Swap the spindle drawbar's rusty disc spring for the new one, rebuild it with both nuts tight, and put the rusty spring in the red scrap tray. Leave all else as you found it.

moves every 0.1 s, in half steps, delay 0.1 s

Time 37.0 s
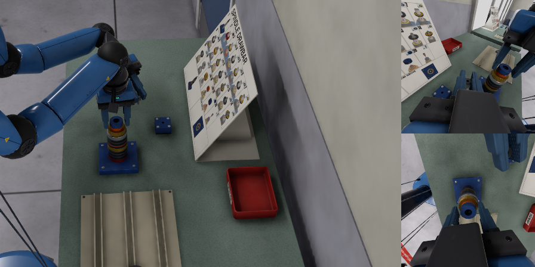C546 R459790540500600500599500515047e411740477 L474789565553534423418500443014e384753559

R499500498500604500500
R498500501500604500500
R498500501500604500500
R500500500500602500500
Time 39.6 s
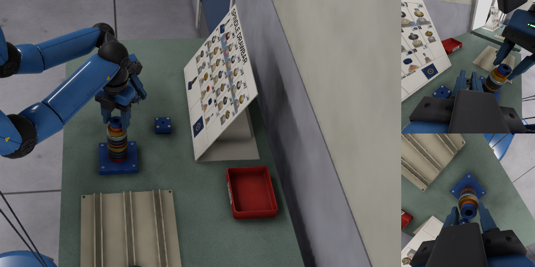C546 R460790541500600500409500541047e411740477 L474789565553534423418500443014e384753558

R500500500500500500465
R500500500500498500500
R500500500500488500500
R500500500500472500500
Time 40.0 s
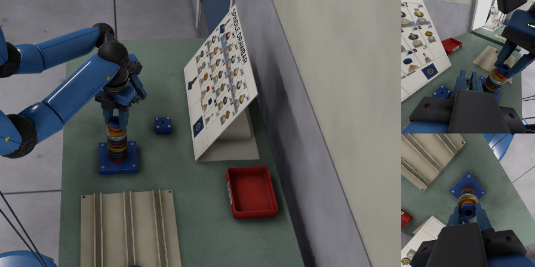C546 R460790541500600500409500541035e411740477 L474789565553534423418500443014e384753558

R500500500500442500500
R500500500500414500500
R500500500500400500500
R500498500500396500500
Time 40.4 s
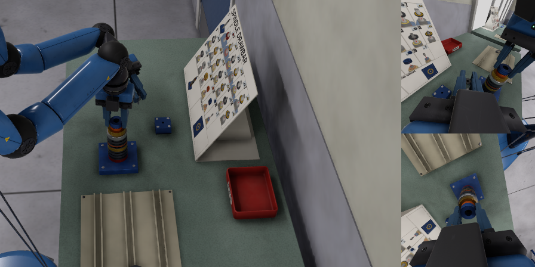C546 R459790541500600500400500500035e411740477 L474789565553534423418500443014e384753558

R500498500500396500500
R500498500500396500500
R500498500500396500500
R500498500500396500500
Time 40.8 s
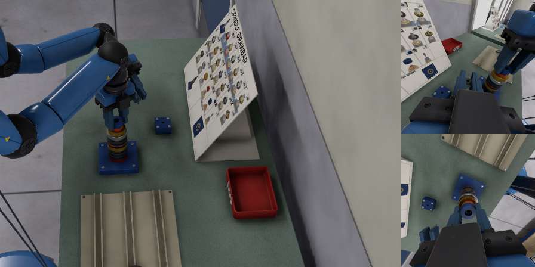C546 R459790541500600500430500428035e411740477 L474789565553534423418500443014e384753558

R500498500500398500500
R500498500500396500500
R500498500500396500500
R500498500500396500500
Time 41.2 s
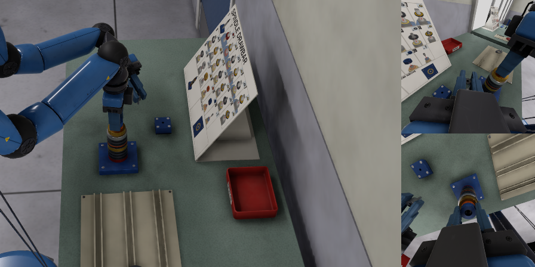C546 R459790541500600500502500400035e411740477 L474789565553534423418500443014e384753558

R500498500500396500500
R500498500500396500500
R500496500500398500500
R500496500500396500500
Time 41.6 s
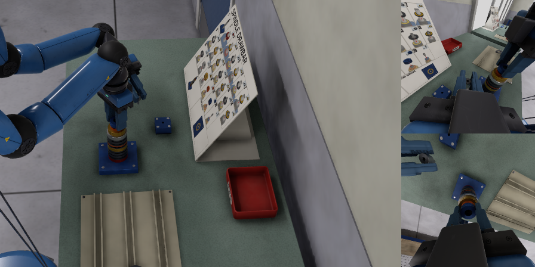C546 R459790540500600500573500431035e411740477 L474789565553534423418500443014e384753558

R500496500500396500500
R500496500500396500500
R500496500500396500500
R500496500500396500500
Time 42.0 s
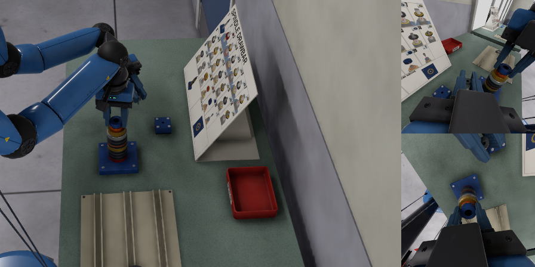C546 R459790540500600500600500503035e411740477 L474789565553534423418500443014e384753558

R500494500500396500500
R499494498500396500500
R500494500500396500500
R500494500500398500500
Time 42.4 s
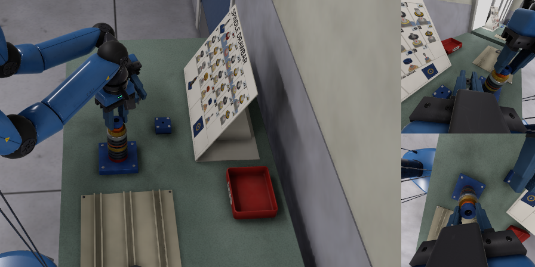C546 R460790540500600500575500567035e411740477 L474789565553534423418500443014e384753558

R502494499500398500500
R502494499500396500500
R502494499500396500500
R502494499500398500500
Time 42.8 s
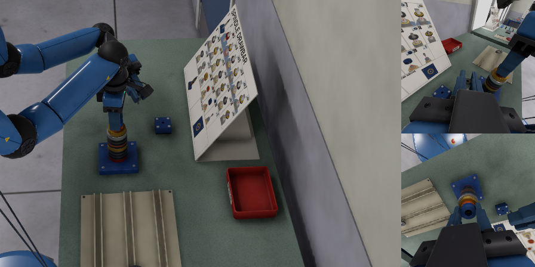C546 R460790540500600500495500600035e411740477 L474789565553534423418500443014e384753559

R500494497500420500500
R499494498500448500500
R499494498500472500500
hold
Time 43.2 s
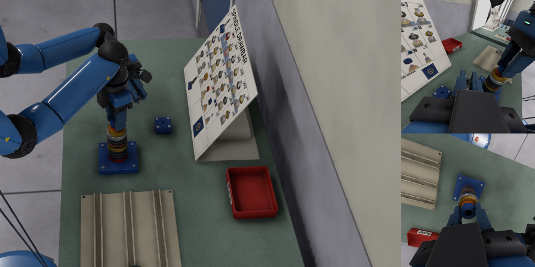C546 R460790541500600500440500580035e411740477 L474789565553534423418500443014e384753559

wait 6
R499494498500500500514
R499494498500500500512
hold
hold
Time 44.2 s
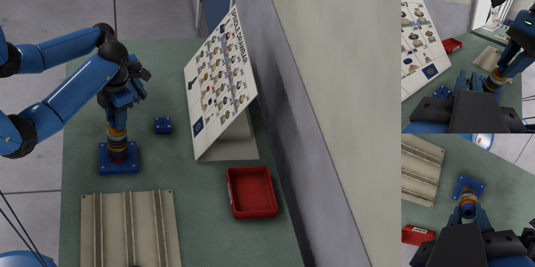C546 R460790541500600500436500577035e411740477 L474789565553534422418500443014e384753558

hold
R499502498500510500500
R500500500500526500500
R500500500498556501500
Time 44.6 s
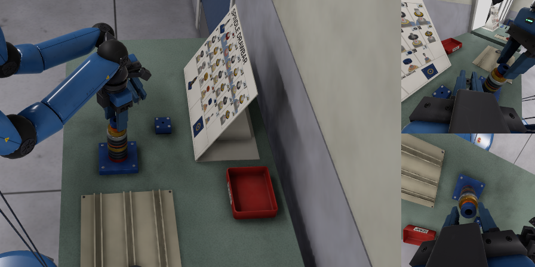C546 R460789540500600500439500579047e411740477 L474789565553534423418500443014e384753558

R500500500498584501500
R500500500500598500500
R500500500500604500500
R499500498500604500500
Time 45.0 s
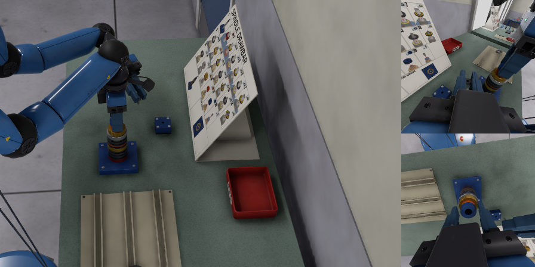C546 R460789540500600500491500600047e411740477 L474789565553534423418500443014e384753558

R499500498500602500500
R500500500500604500500
R500500500500604500500
R500500500500604500500
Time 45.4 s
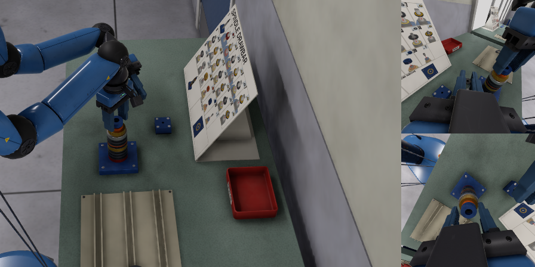C546 R460789540499600500565500576047e411740477 L474789565553534423418500443014e384753559

R500500500500602500500
R500500500500602500500
R500500500500604500500
R500500500498604501500
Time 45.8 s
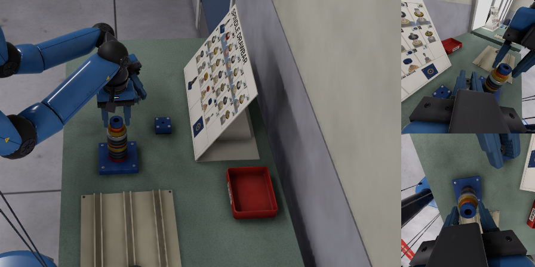C546 R459790540500600501599500517047e411740477 L474789565553534423418500443014e384753559

R498500501498602501500
R498500501500604500500
R499500498500604500500
R500498497500602500500
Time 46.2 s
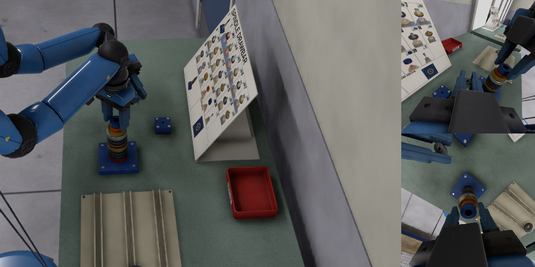C546 R459790540500600500575500434047e411740477 L474789565553534423418500443014e384753558

R500498497500604500500
R499500498500604500500
R500500500500604500500
R500500500500604500500
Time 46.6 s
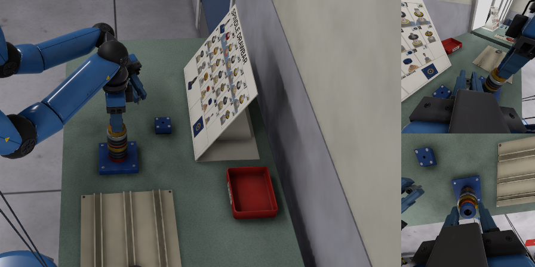C546 R459790540500600500515500401047e411740477 L474789565553534423418500443014e384753558

R500498500500602500500
R498500501500602500500
R498500501500604500500
R500500500500604500500
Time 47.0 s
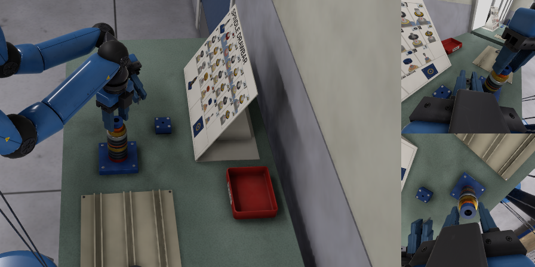C546 R459790541500600500433500426047e411740477 L474789565553534423418500443014e384753558

R502500499499604498500
R500500500499604498500
R498500501502602499500
R500500500502582499500
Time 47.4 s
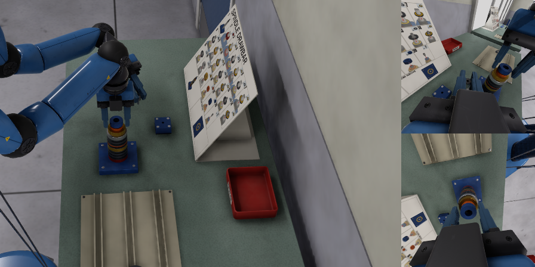C546 R459790541500600499400500496047e411739477 L474789565553534423418500443014e384753558

R500500497500554500500
R499500498500530500500
hold
R500498500
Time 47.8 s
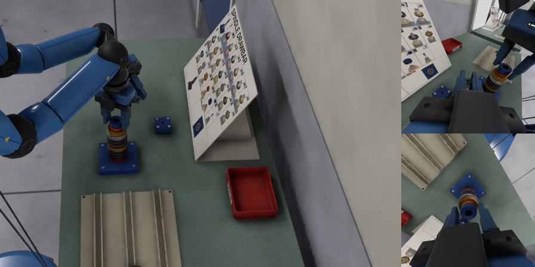C546 R460790541500600500409500541047e411740477 L474789565553534423418500443014e384753559

R500498500500500500460
R500500500500500500460
R500500500500498500460
R500498500500498500460
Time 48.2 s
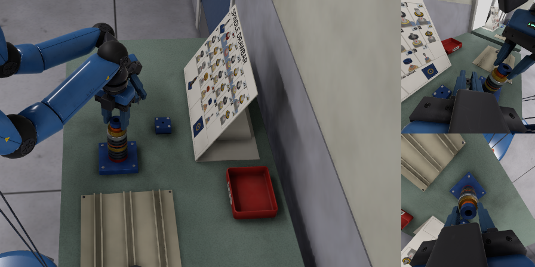C546 R460790541500600500409500541037e411740477 L474789565553534423418500443014e384753558

R500498500500500500490
R500498500500490500490
R500498500500474500490
R500498500500444500500
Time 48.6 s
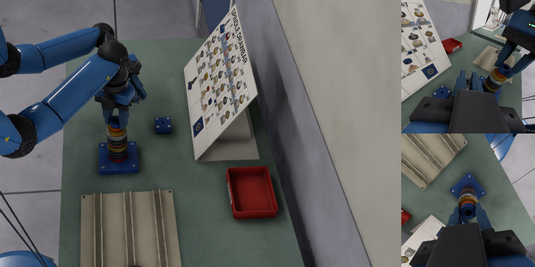C546 R460790541500600500407500536035e411740477 L474789565553534423418500443014e384753558

R500498500500416500500
R500498500500402500500
R500496500500396500500
R500496500500396500500
